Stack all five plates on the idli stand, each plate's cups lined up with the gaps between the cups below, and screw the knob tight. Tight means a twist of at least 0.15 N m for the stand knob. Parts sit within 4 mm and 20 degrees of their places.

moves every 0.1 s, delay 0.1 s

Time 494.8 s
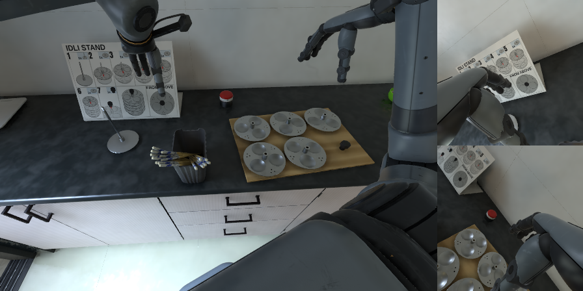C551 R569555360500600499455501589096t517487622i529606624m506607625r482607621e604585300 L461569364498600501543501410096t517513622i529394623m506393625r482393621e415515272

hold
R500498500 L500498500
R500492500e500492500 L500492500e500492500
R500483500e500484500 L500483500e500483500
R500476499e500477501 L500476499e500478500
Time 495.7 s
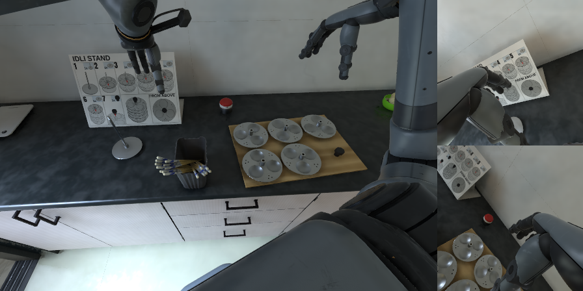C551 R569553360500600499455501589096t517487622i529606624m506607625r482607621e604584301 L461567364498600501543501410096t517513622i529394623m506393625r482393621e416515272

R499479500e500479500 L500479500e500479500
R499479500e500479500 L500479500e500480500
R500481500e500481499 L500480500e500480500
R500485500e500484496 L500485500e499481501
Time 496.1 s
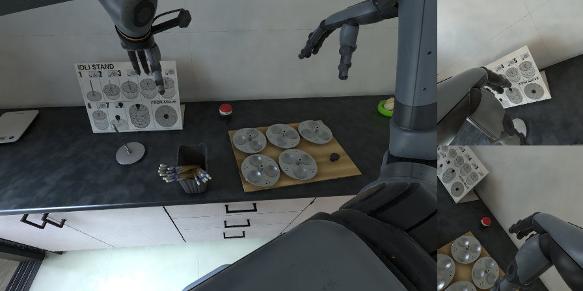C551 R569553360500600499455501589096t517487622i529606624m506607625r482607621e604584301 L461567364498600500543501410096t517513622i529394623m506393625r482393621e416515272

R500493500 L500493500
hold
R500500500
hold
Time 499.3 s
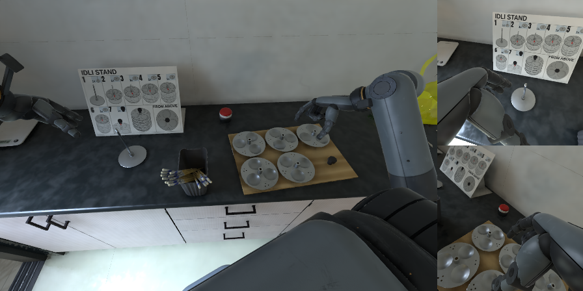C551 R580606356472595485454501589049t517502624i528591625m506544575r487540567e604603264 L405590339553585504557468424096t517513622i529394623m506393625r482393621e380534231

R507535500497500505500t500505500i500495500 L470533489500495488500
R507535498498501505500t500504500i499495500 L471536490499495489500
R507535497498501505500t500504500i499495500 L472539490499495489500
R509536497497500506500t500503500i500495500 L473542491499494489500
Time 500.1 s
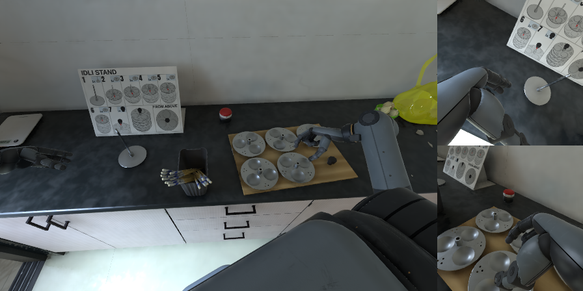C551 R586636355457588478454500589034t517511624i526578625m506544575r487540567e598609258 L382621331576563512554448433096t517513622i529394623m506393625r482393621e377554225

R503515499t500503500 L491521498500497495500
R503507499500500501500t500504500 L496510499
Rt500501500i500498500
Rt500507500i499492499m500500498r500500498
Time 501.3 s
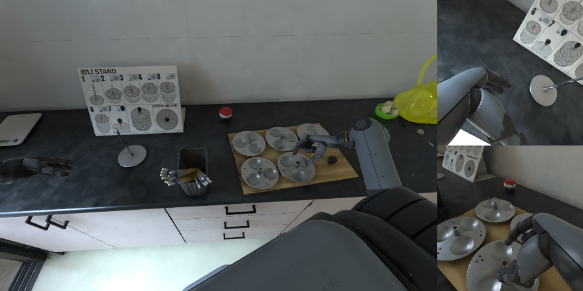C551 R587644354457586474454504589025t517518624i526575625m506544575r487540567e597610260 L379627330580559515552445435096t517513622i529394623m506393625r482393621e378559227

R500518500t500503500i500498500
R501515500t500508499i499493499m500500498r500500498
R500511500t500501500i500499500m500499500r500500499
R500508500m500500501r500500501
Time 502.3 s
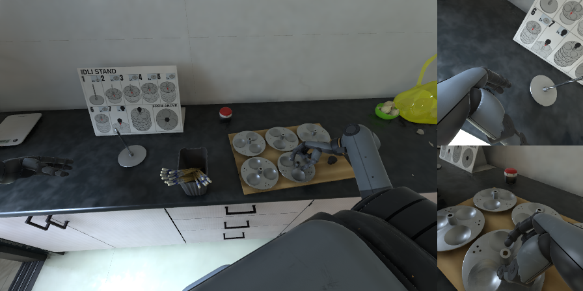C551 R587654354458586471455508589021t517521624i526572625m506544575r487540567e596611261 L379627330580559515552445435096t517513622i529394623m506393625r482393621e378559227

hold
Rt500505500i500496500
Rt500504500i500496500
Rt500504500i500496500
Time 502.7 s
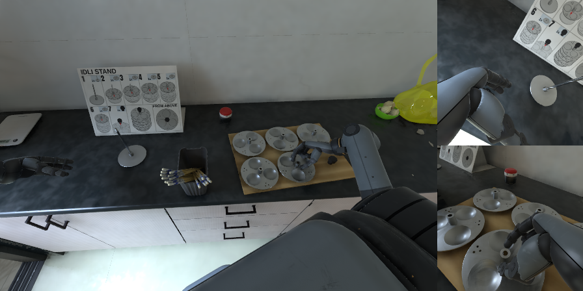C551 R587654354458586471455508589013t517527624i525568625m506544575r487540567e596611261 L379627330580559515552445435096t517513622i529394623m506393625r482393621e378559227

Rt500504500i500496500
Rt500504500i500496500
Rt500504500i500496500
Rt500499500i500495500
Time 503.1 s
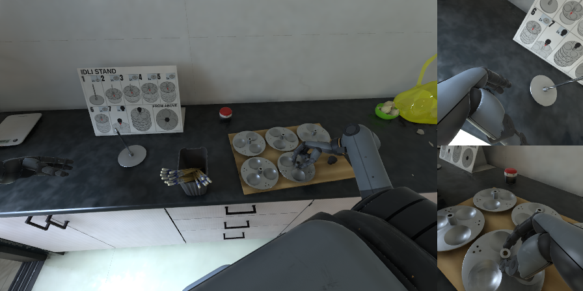C551 R587654354458586471455508589006t517531624i525563625m506544575r487540567e596611261 L379627330580559515552445435096t517513622i529394623m506393625r482393621e378559227

Rt500501500i500499500
Rt501507498i500494498m500500499r500500499
Rt501515496i499489496m500500497r500500497
Rt502520493i499484493
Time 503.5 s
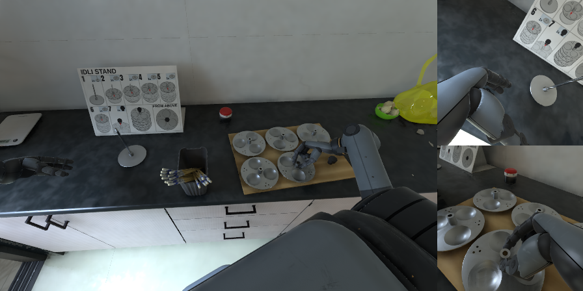C551 R587654354458586471455508589004t517532624i525561625m506544575r487540566e596611261 L379627330580559515552445435096t517513622i529394623m506393625r482393621e378559227

Rt502518494m500500497r500500497
Rt503517494i498483493m500500497r500500497
R500494500m500500497r500500497
R500487500t505517494m500500497r500500497
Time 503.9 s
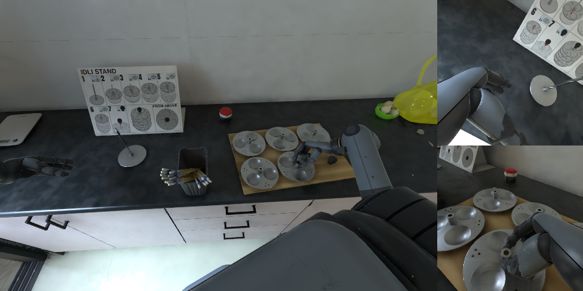C551 R587654354458586471455508589001t515535623i525561624m506544571r487540563e596611261 L379627330580559515552445435096t517513622i529394623m506393625r482393621e378559227

R499478501
R497472502500501500500m500500497r500501497
R491465506
R483462509500502500500m500500497r500501498
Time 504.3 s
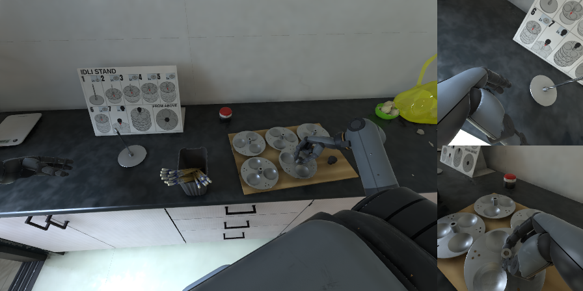C551 R587645355458586471455508589000t514535623i525560624m506544568r487541559e597609261 L379627330580559515552445435096t517513622i529394623m506393625r482393621e378559227

R473462512
R466464513500502500500t507516494m500501498r500501499
R462468512500502500500
R460472511500502501500
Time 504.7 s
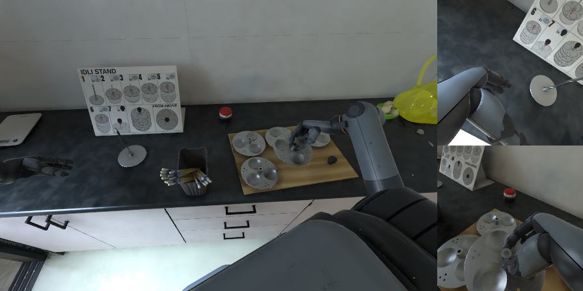C551 R576629359458586472458508590001t515535623i525560624m506544565r487542557e598608265 L379627330580559515552445435096t517513622i529394623m506393625r482393621e378559227

R460477510500502501500
R461480509500502500500
R459481508500502500500
R457482508
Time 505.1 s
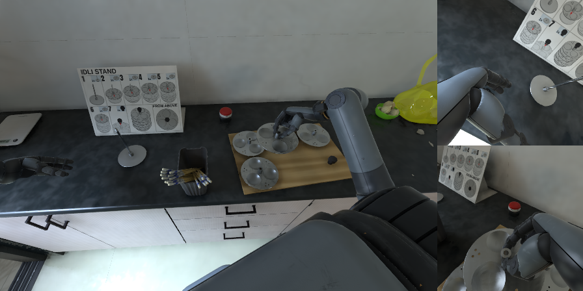C551 R559619364457586474460508591002t516535623i525560624m506545564r487542557e597609271 L379627330580559515552445435096t517513622i529394623m506393625r482393621e378559227

R456484507500501500500
R455485506500502500500
R454486505e485502519
R453488504501502501500
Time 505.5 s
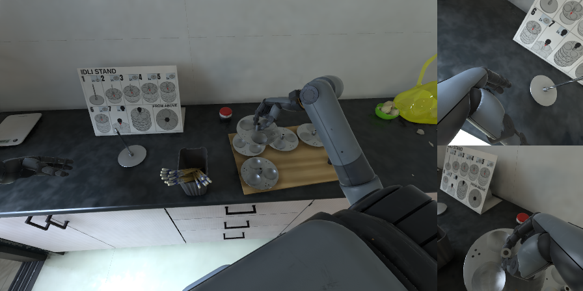C551 R540612367457586474462509592002t516535623i525560624m506545564r487542557e593609280 L379627330580559515552445435096t517513622i529394623m506393625r482393621e378559227

R453489503501502501500
R452491503500502500500
R451491504500502500500
R452492506
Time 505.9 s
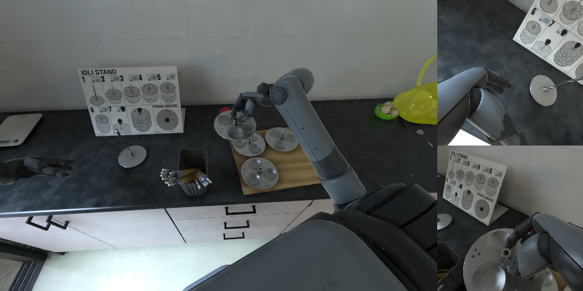C551 R519608369456586476465508593002t516535623i525560624m506545564r487542557e586610289 L379628330580559515552445435096t517513622i529394623m506393625r482393621e378559227

R452494505500502500500
R452496504
R453498503501502501500
R453499502
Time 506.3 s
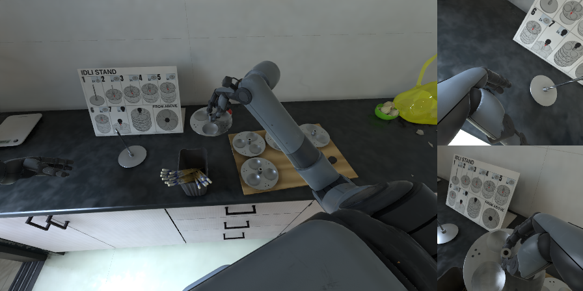C551 R498606371456586476467509594002t516535623i525560624m506545564r487542557e576609300 L379628330580559515553445435096t517513622i529394623m506393625r482393621e378559227

R454500501
R454501502500501500500
R454502503
R453502503
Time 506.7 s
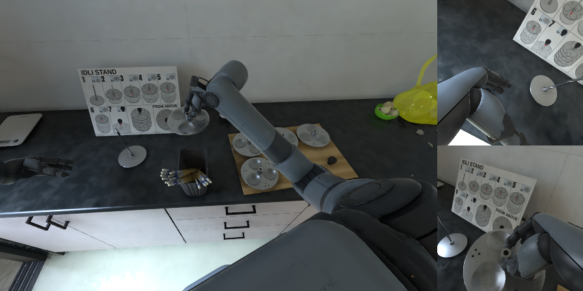C551 R478606372455586477469509595002t516535623i525560624m506545564r487542557e564609307 L379628330580559515553445435096t517513622i529394623m506393625r482393621e378559227

R453502502501501501500
R454503502501502501500
R458504502
R464504502500501500500 L500499500
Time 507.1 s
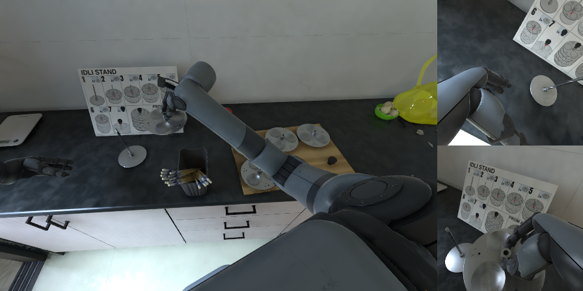C551 R458607374454586478470508595002t516535623i525560624m506545564r487542557e550606312 L379628330580559515553445435096t517513622i529394623m506393625r482393621e378559227

R473503501
R481502501
R489501500
hold
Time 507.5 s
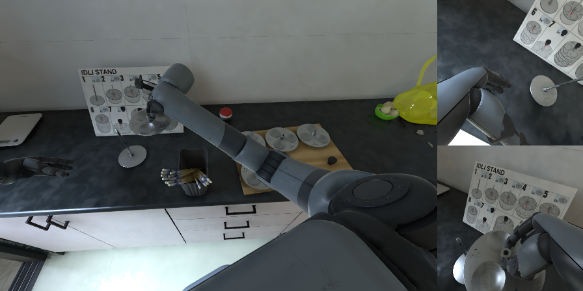C551 R445609374455586478470509595002t516535623i525560624m506545564r487542557e541604314 L379628330580559515552445435096t517513622i529394623m506393625r482393621e378559227

hold
hold
Rt506517495i498482493m500500499r500501499
Re505498504
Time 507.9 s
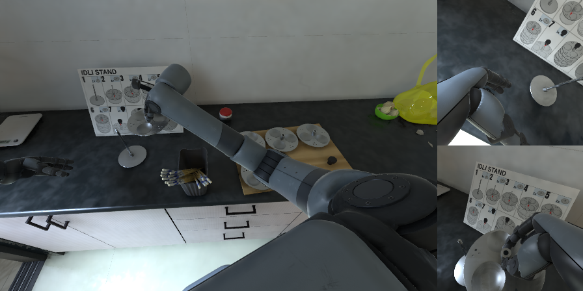C551 R444609374454586478471508595002t516535623i525560624m506545564r487542557e540603314 L379628331580559515552445435096t517513622i529394623m506393625r482393621e378559227

Re514490512
Re521481519
Re523476521
Re522474521
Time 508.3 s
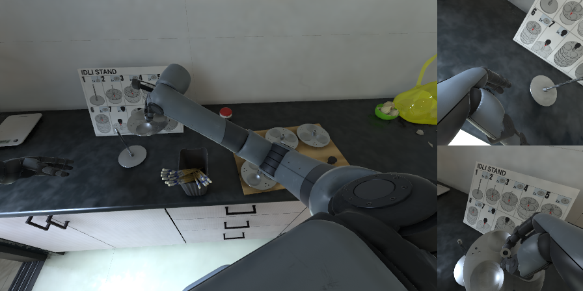C551 R444609374454586479471508595002t517534623i525560624m506545563r486543556e545599319 L379628331580559515552445435096t517513622i529394623m506393625r482393621e378559227

R500499500e520472520
Re517471518
Re511479512
R501499500
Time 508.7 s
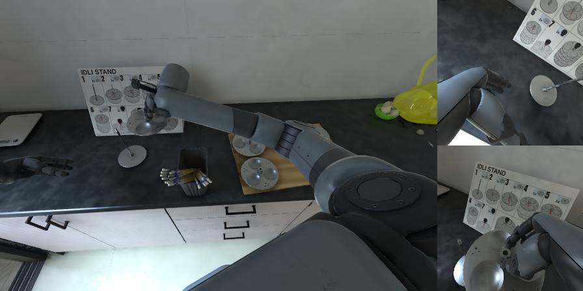C551 R444609374454586479471508595002t517534624i525560624m506545563r486543556e553587327 L379628330580559515552445435096t517513622i529394623m506393625r482393621e378559227

hold
hold
hold
R496499499
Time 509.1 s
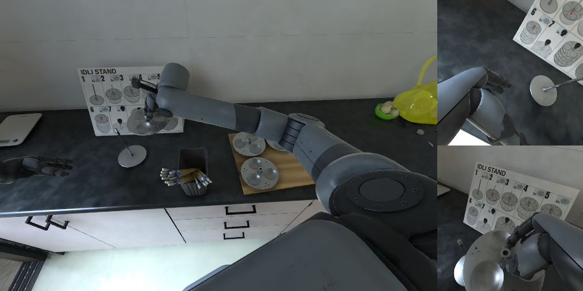C551 R444608374454586478471508595002t517534624i525560624m506545563r486543556e554585329 L379627331580559515552445435096t517513622i529394623m506393625r482393621e378559227

R491499498
R484498497500501500500
R479498496
R475498496
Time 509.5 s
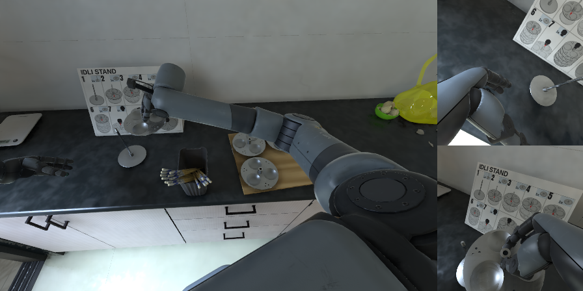C551 R440608374454586478471508595002t517534624i525560624m506545563r486543556e550585329 L379627331580559515552445435096t517513622i529394623m506393625r482393621e378559227

R472499496499500500500
R471499495
R471499495499501500500e473493499
R471499495
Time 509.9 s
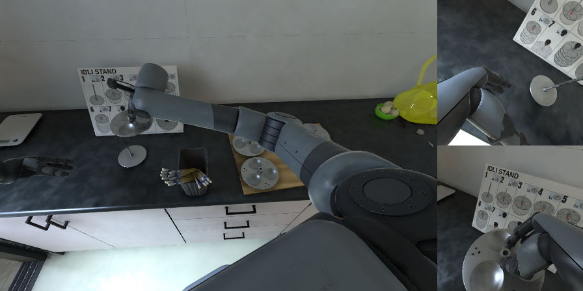C551 R428608372454586477471510595002t517534624i525560624m506545563r486543556e540584329 L379627331580559515552445435096t517513622i529394623m506393625r482393621e378559227

R471499495
R474502496
R479505497
R488508499
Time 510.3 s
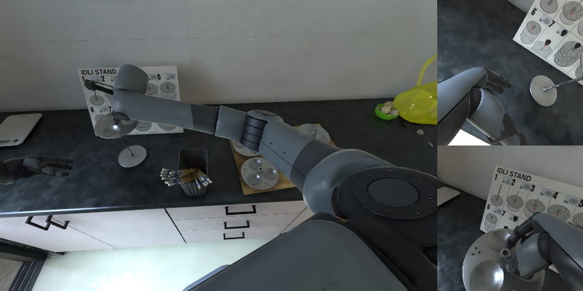C551 R416608370454586477472511595002t517534624i525560624m506545563r486543556e528581328 L379628331580559515552445435096t517513622i529394623m506393625r482393621e378559227

R496508500
R500505500
hold
hold
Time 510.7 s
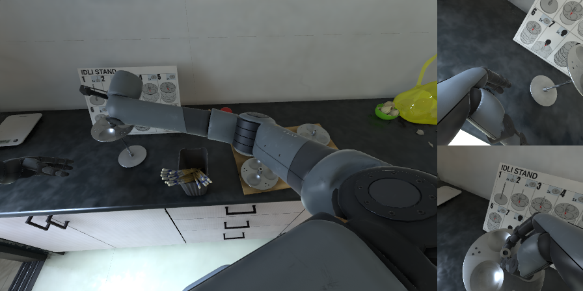C551 R413611370454586477472510595002t517534624i525560624m506545563r486543556e524581326 L379628331580559515552445435096t517513622i529394623m506393625r482393621e378559227

hold
hold
R501500500499500501500t504518494
R502501500
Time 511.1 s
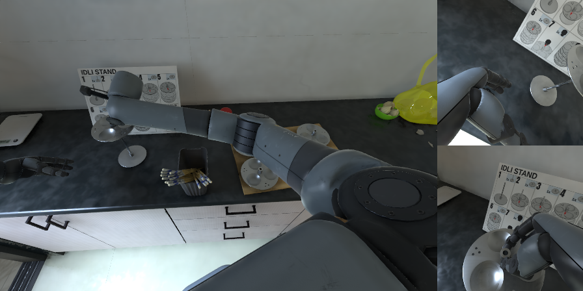C551 R413612370454586477472510596002t517534624i525560624m506545563r486543556e525582326 L379628331580559515552445435096t517513622i529394623m506393625r482393621e378559227

R502502500
R502503500
R501504500
R501504499
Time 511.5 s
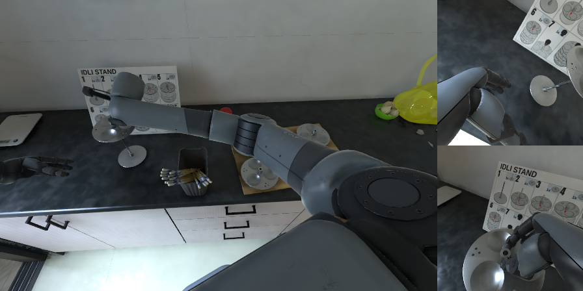C551 R413613370453585477472511595002t517534623i525560624m506545563r486543556e525582326 L379628331580559515552445435096t517513622i529394623m506393625r482393621e378559227

R501505499
R501505500
R501505500
R501505499
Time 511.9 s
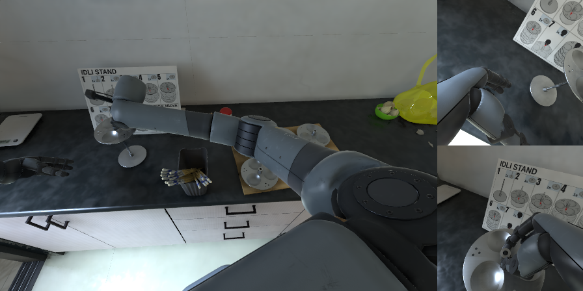C551 R414615370453585477472511595002t517534623i525560624m506545563r486543556e526583326 L379628331580559515552445435096t517513622i529394623m506393625r482393621e378559227

R501505500
R501505500
R500505500
R500506501
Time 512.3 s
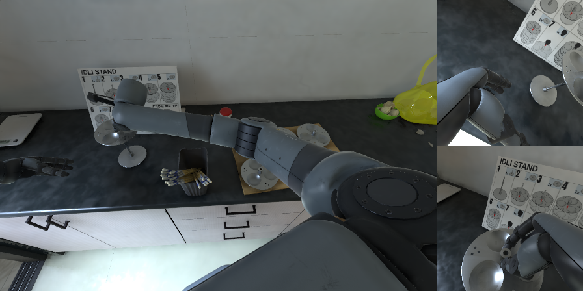C551 R414617370453585477472511595002t517534623i525560624m506545563r486543556e526584325 L379628331580559515552445435096t517513622i529394623m506393625r482393621e378559227

R500505501
R500503500
R501502500
R501502500
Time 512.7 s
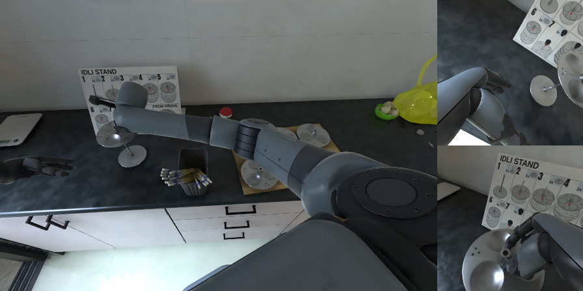C551 R413619370453585477472511595002t517534623i525560624m506545563r486543556e525585325 L379628331580559515552445435096t517513622i529394623m506393625r482393621e378559227

hold
hold
hold
R500501500
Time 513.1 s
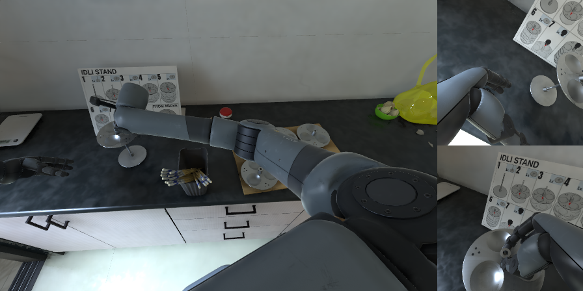C551 R414620370453585477472511595002t517534623i525560624m506545563r486543556e525585324 L379628331580559515552445435096t517513622i529394623m506393625r482393621e378559227

R500503500
R501505500e501499501
R501505500
R500505500
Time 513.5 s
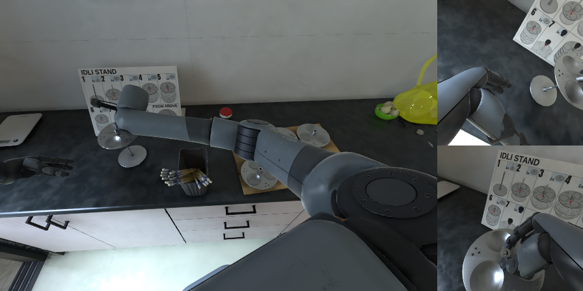C551 R413622370453585477472511595002t517534624i525560624m506545563r486543556e525585324 L379628331580559515552445435096t517513622i529394623m506393625r482393621e378559227

R500506500
R501505500
R501505500
R501506500
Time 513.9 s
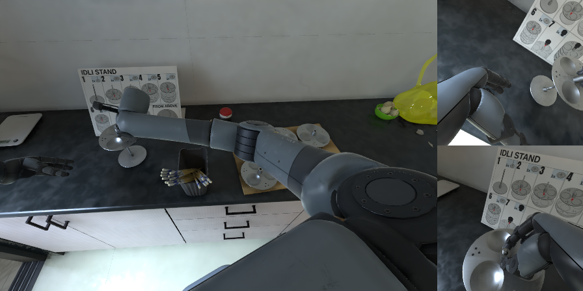C551 R413624370453585477472511595002t517534624i525560624m506545563r486543556e525586324 L379628331580559515552445435096t517513622i529394623m506393625r482393621e378559227

R501506500
R501505501
R501505501
R501505500
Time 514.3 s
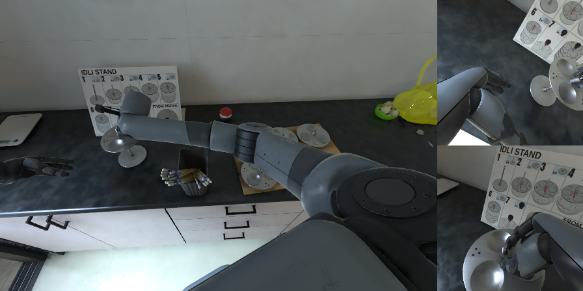C551 R413627370453585477472511595002t517534624i525560624m506545563r486543556e525587323 L379628331580559515552445435096t517513622i529394623m506393625r482393621e378559227

R501505500
R501505501
R501505501
R501506501
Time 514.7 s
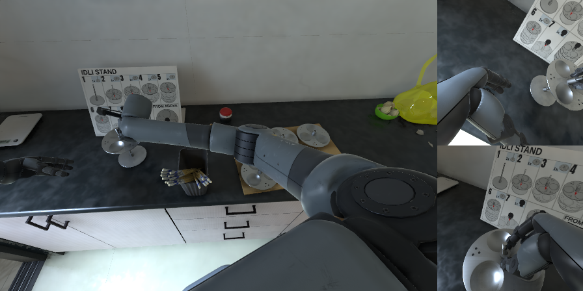C551 R414629370453585477472511595002t517534624i525560624m506545563r486543556e525588323 L379628331580559515552445435096t517513622i529394623m506393625r482393621e378559227

R501506501t503518494
R501506501
R501506500
R501506500
